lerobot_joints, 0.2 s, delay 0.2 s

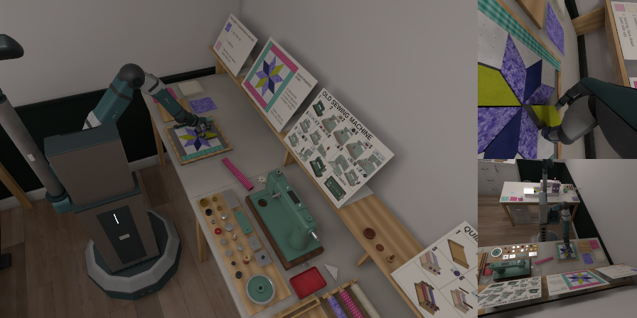R joints 77 36 116 -19 -44, 172 -561 45, -35 -36 -87, 72 -69 0, 23, tips 15 20 124, 15 72 126, 7 43 69. Torso joints 558. Base. Camera -982 -131 1247, 58 -32 -75, -42 -91 7
{"j1.pos": 77.4, "j2.pos": 36.5, "j3.pos": 116.1, "j4.pos": -18.6, "j5.pos": -43.8, "grip.pos": 24, "thumb_x.pos": 15.1, "thumb_y.pos": 19.6, "thumb_z.pos": 124.2, "index_x.pos": 15.5, "index_y.pos": 72.0, "index_z.pos": 125.5, "middle_x.pos": 6.6, "middle_y.pos": 43.5, "middle_z.pos": 69.3, "t1.pos": 557.6, "forward.pos": 0.0, "left.pos": 0.0, "turn_left.pos": 0.0}

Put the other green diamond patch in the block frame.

{"j1.pos": 77.4, "j2.pos": 38.0, "j3.pos": 115.6, "j4.pos": -19.7, "j5.pos": -43.8, "grip.pos": 9, "thumb_x.pos": 15.5, "thumb_y.pos": 24.6, "thumb_z.pos": 123.6, "index_x.pos": 16.0, "index_y.pos": 66.8, "index_z.pos": 124.8, "middle_x.pos": 6.6, "middle_y.pos": 43.5, "middle_z.pos": 69.2, "t1.pos": 557.6, "forward.pos": 0.0, "left.pos": 0.0, "turn_left.pos": 0.0}
